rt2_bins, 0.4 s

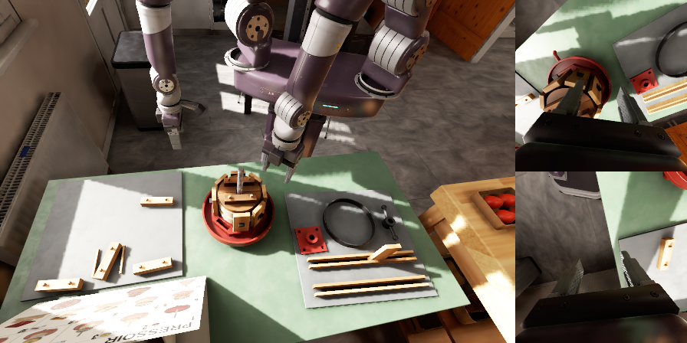R 202 -384 132, 0 0 -100, 95 32 0, 70. L 302 -33 197, 1 -1 -100, 35 94 0, 62. Base. Camera 744 -41 760, -60 -6 -80, -22 97 9

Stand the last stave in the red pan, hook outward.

0 128 128 128 128 128 128 66 148 199 130 129 128 162 87 128 128 128
